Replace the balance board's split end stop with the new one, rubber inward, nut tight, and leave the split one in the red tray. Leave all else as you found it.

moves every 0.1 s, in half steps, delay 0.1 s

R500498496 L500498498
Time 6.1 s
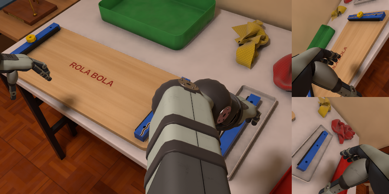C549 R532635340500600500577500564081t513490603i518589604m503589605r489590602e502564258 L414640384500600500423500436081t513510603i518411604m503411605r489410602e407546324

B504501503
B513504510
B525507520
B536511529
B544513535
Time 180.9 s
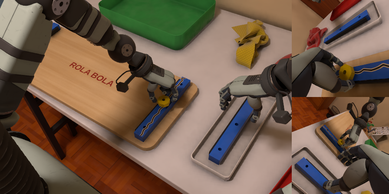C549 R541643357499600500420499560058t513504605i518575605m503575605r490575602e550569278 L499668391500600498400500508025t512487605i512435606m506464562r491466555e451566365

L498500500500560498500
L498500498500560498500
L498498498500560500500
L498498498500558500500
L498500498500556500500
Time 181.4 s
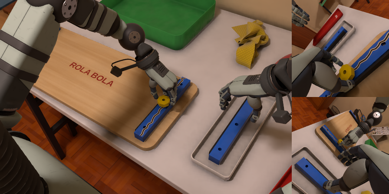C549 R541644357500600500420499560058t513504605i518575605m503575605r490575602e550568278 L499668391499600498420501560025t512487605i512435606m506464562r491466555e451574373

L498500498500554500500
L498498498500548500500
L498498498500528500500
hold
hold
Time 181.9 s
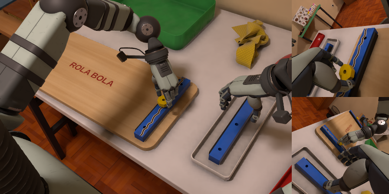C549 R541644358499600500420499560058t513504605i518575605m503575605r490575602e550568278 L499668391499600499454501589025t512487605i512435606m506464562r491466555e453583379

hold
L498500498
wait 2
Lt500499500i500501500
Lt500496500i500505500
Lt500495500i500506500
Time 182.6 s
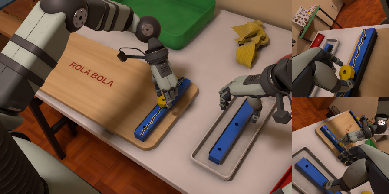C549 R541643357499600500420499560058t513504605i518575605m503575605r490575602e550568278 L499668391499600498454501589025t512486605i512435606m506464562r491466555e453583379

Lt500495500i500506500
Lt500495500i500506500
Lt500499500i500503500
Lt501495499i501507499
Lt501490498i502511497m500500498r500500498
Lt501488497i502513496m500500497
Lr500500497
Lt501487497i502513497m500500497
Lm500500497r500500498
Lr500500498
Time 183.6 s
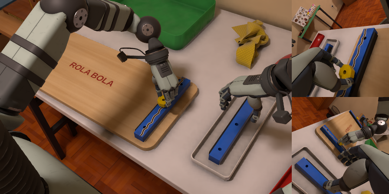C549 R541644357499600500420499560058t513504605i518575605m503575605r490575602e550568278 L499668391499600498454501589017t513482604i513441605m506464559r491466552e453583379

Li501513497m500500497r500500498
hold
Lm500500497r500499498
hold
hold
Lm500499499r500499498
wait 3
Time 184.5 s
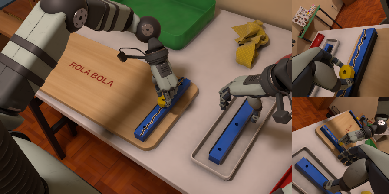C549 R541643357499600500420499560058t513504605i518575605m503575605r490575602e550568278 L499668391499600498454501589018t512482604i512441605m506463553r491465547e453583379

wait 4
L498498498500494500500
L498498498500474500500
L498498498500456500500
L498498498500448500500
L498498498500444500500
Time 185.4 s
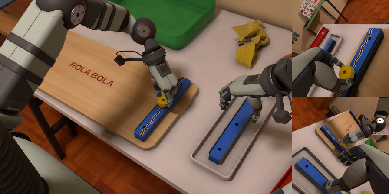C549 R541644357499600500420499560058t513504605i518575605m503575605r490575602e550568278 L499668391499600498438501579018t512482604i513441605m506463553r491465547e452579377

L498498498500442500500
L498498498500440500500
L498498498500440500500
L498498498500440500500
L498498498500440500500
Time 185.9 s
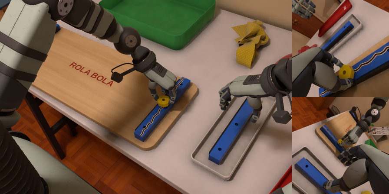C549 R541644357499600500420499560058t513504605i518575605m503575605r490575602e550568278 L499668391500600497406501534018t511482604i513441605m506463553r491465547e450569369

L498498498502458500500
hold
hold
L498498500500500500500t504487498r500499500
hold
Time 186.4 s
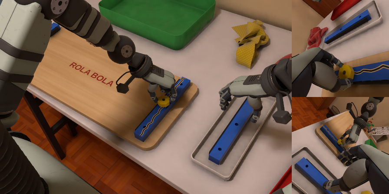C549 R541644357499600500420499560058t513504605i518575605m503575605r490575602e550569278 L499668391501600498400501504017t511482604i512441605m506463553r491465547e451565364

hold
L498496498
hold
L498496498
hold
L498498498
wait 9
Lt502487497
hold
hold
L498498498
hold
hold
hold
Lt501491498i501510498
Lt500497500i500503500
Lt500501500i500499500
hold
Lt500501500i500499500
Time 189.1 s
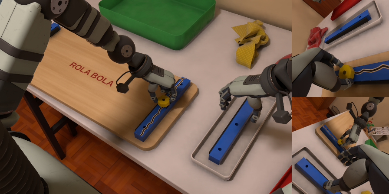C549 R541643357499600500420499560058t513504605i518575605m503575605r490575602e550568278 L499668391501600498400501504020t511483605i512440606m506463553r491464547e451565364

hold
Lt501503500i501497500
Lt501504500i501495500m500501503r500501503
Lt501503500m500501506r500502505
Lt501501500i500498500m500501506r500502506
Lm500500505r500501505
Lm499500504
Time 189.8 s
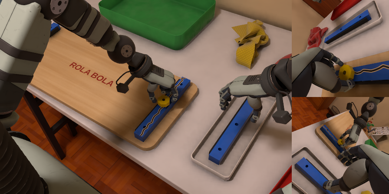C549 R541644357499600500420499560058t513504605i518575605m503575605r490575602e550569278 L499667391501600498400501504025t512487605i513434606m506464558r491466552e451565364

Lr500500502
hold
hold
Lr500500501
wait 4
L498500500500506500500
L498500500500528500500
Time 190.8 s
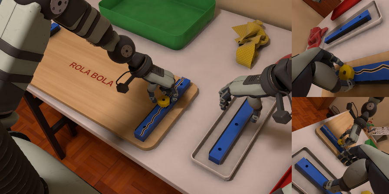C549 R541644357499600500420499560058t513504605i518575605m503575605r490575602e550569278 L499668391501600498400501504025t513487605i513435606m505464562r491466556e451565364

L498500498500550500500
L498498500500560498500
L498498500500560498500
L498498500500560500500
L500498498500560500500
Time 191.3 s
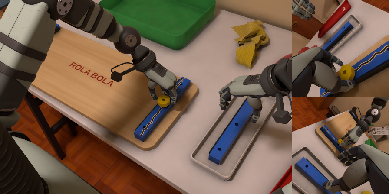C549 R541644358499600500420499560058t513504605i518575605m503575605r490575602e550569278 L499668391500600498411501546025t513487605i513435606m505464562r491466556e450571371

L500500498500556500500
L498500498500554500500
L498498498498552500500
L498498498500536500500
L498500498500514500500
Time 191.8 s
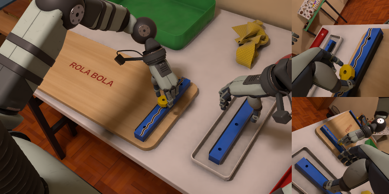C549 R541643357499600500420499561058t513504605i518575605m503575605r490575602e550568278 L499667391499600498448501585025t513487605i513435606m505464562r491466556e452582378

hold
hold
hold
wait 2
Lt500497500i500504500
Lt500495500i500506500
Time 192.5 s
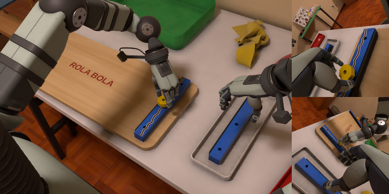C549 R541644357499600500420499560058t513504605i518575605m503575605r490575602e550568278 L499668391499600498453501589025t513487605i513435606m505464562r491466556e452583379

Lt500495500i500507500
Lt500495500i500507500
Lt500499500i500503500
Lt500495499i500506498r500500499
Lt500491498i501511497m501500498r500500497
Lt501487497i502513496m501500497
hold
Li502513497m500500497r500500498
Li501513497m500500497r500500498
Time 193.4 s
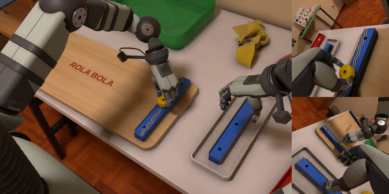C549 R541644357499600500420499560058t513504605i518575605m503575605r490575602e550568278 L499668391499600498453501588017t513483604i513441605m506464559r491466553e452583379

Lr500500498
hold
Lm500500497r500500498
hold
hold
Lm500499499r500499498
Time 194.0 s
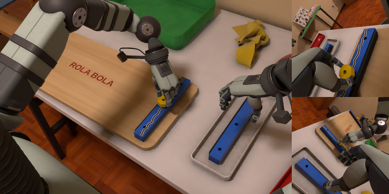C549 R541643357499600500420499560058t513504605i518575605m503575605r490575602e550568278 L499668391499600498453501588017t513483604i512441605m506464554r491466549e452583379

hold
hold
hold
Lm500499499r500499499
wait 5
L498498498500494500500
L498498498500474500500
L498498498500454500500
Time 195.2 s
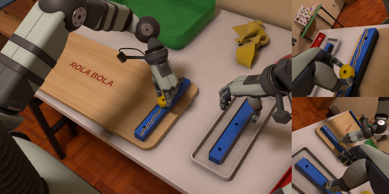C549 R541644357499600500420499560058t513504605i518575605m503575605r490575602e550568278 L499668391499600498449501586018t513483604i512442605m506462552r491464547e452583379

L498498498500446500500
L498498498502444500500
L498498498502442500500
L498498498500440500500
L498498498500440500500
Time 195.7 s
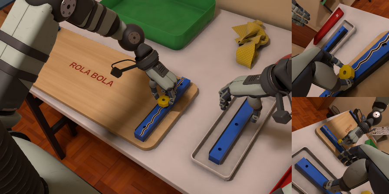C549 R541644357499600500420499560058t513504605i518575605m503575605r490575602e550568278 L499668391500600498413501549018t512483604i512442605m506462552r491464547e450572372

L498498498500440500500
L498498498500442500500
L498498498500462500500t504487498i502512497
L498498498500486500500
hold
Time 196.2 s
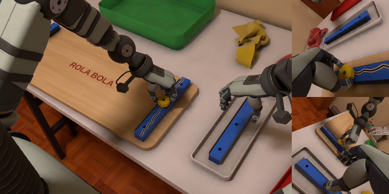C549 R541643357499600500420499560058t513504605i518575605m503575605r490575602e550568278 L499668391501600498400501504018t511483604i513442605m506462552r491464547e450565365

L498498498500500500500
L498498498
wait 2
L498496498
hold
L498496498
L498498498t505488497i501512497
hold
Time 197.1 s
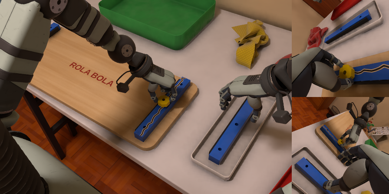C549 R541644357499600500420499560058t513504605i518575605m503575605r490575602e550568278 L499668391501600498400501504018t512483605i513442605m506462552r491464547e450565364

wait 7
Lt500488498
L498498498
hold
hold
hold
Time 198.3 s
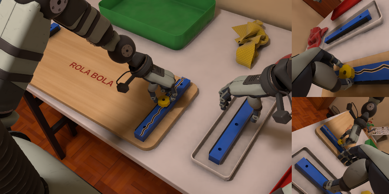C549 R541644357499600500420499560058t513504605i518575605m503575605r490575602e550568278 L499668391501600498400501504019t513483605i512441606m506462552r491464547e450565364

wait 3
Lt500493499i501507499
Lt500499500i500501500
Lt500501500i500499500
hold
Lt500501500i500499500
Lt500501500
Lt500505500i500496500
Lt500504500
Lt500502500i500496500m500501502r500501502
Lt500499500m500501505r500501504
Lm500502506r500502505
Lm500501506r500502505
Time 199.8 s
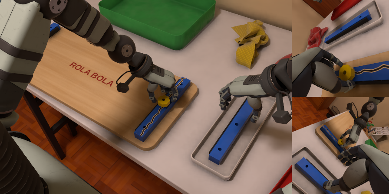C549 R541644357499600500420499560058t513504605i518575605m503575605r490575602e550569278 L499668391501600498400501504026t512488605i512435606m506463554r491465549e450565364

Lm500500505r500501504
Li501500500r500500503
Lr500500502
Lm500500501
hold
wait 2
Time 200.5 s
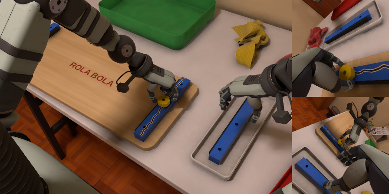C549 R541644357499600500420499560058t513504605i518575605m503575605r490575602e550569278 L499668391501600498400501504025t512487605i513435606m506464562r491467555e450565364

hold
L498502500502500500500
L496506500504500500500
L496504498
L498500498502500500500
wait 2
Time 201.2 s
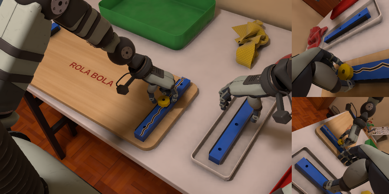C549 R541644357499600500420499560058t513504605i518575605m503575605r490575602e550569278 L499669391501600500400501504025t512487605i513435606m506464562r491467555e451565364

Lt500496500i500504500
Lt500495500i500506500
Lt500495500
Lt500495500i500506500
Lt500499499i500503499
Lt500494499i500507499m500500499
Lt501490498i501511497m500500497r500500498
Lt501488498i502512497
Lt501488498i502513497m500500497r500500497
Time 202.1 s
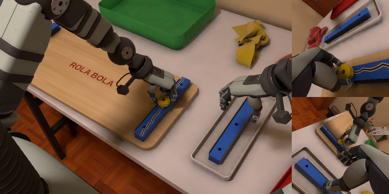C549 R541644357499600500420499560058t513504605i518575605m503575605r490575602e550569278 L499669391500600500400500504018t513483604i512440606m506464561r491467555e451565364

Lm500500497
Lr500500498
Lm500500497r500500498
hold
Lm500500497r500500498
hold
Lm500499498r500499498
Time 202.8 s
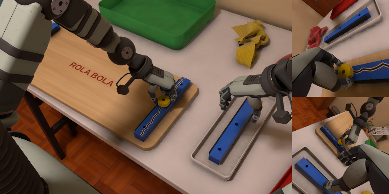C549 R541644357499600500420499560058t513504605i518575605m503575605r490575602e550568278 L499669391500600500400500504017t513482605i513441605m506463554r491467550e451565364

hold
hold
hold
Lr500499499
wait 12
Lt500494499i500506499
Lt501500500i500501500
Lt500501500i500499500
Lt500501500
Lt500501500i500499500
Lt500501500
Lt500504500i500496500
hold
Lt500502500m500500501r500500501
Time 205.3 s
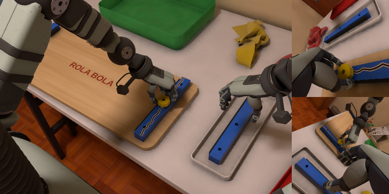C549 R541643357499600500420499560058t513504605i518575605m503575605r490575602e550569278 L499668391500600500400500504023t513486605i512437606m506462553r491465547e451565364

Li500499500m500501505r500501504
Lm500502506
Lm500501506r500501505
Lm500500505r500501505
hold
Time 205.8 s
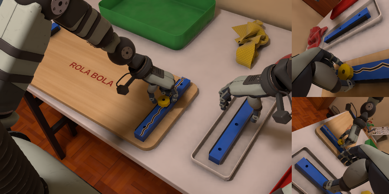C549 R541644357499600500420499560058t513504605i518575605m503575605r490575602e550569278 L499669391500600500400500504025t513487605i512435606m506464559r491466552e451565364

hold
hold
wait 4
L498498500500514500500
L498500500500538500500
L498500500500554500500
